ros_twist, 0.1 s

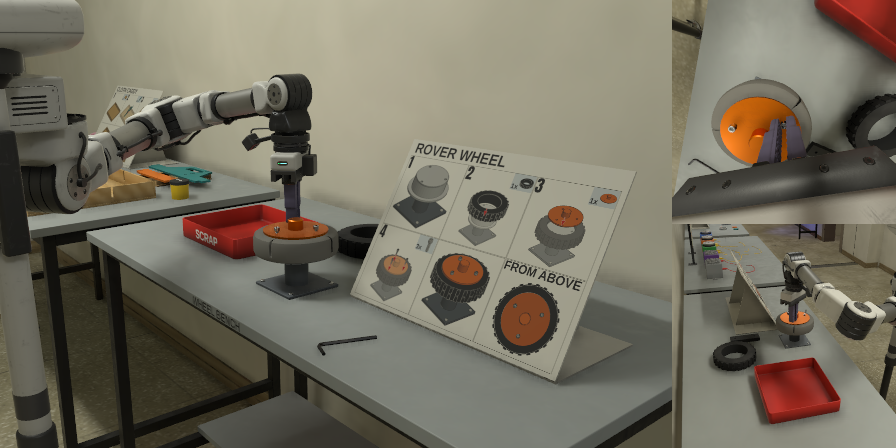R 603 -195 124, 1 -1 -100, 82 58 0, 9. Base. Camera -200 -1178 438, 66 71 -25, 73 -68 0

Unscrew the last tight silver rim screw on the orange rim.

twist: {linear: {x: 0.000, y: 0.000, z: 0.000}, angular: {x: 0.00, y: 0.00, z: 2.24}}
gripper: {position: 0.000}
cmd_vel: {linear: {x: 0.000, y: 0.000}, angular: {z: 0.00}}
